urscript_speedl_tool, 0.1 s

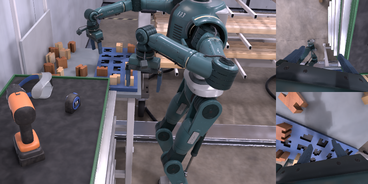R -207 716 1636, 11 99 8, -62 1 78, 63. L 46 592 1023, 0 100 0, -96 0 29, 110. Base. Camera 825, 2 52 85, 100 -4 0

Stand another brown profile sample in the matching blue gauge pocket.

speedl(in_tool([0.197, -0.057, -0.021, -0.08, 0.21, -0.62]), a=5) # right
rq_move(108) # right
speedl(in_tool([0.000, 0.000, 0.000, 0.00, 0.00, 0.00]), a=5) # left
rq_move(0) # left
set_base([0.000, 0.000, 0.00])
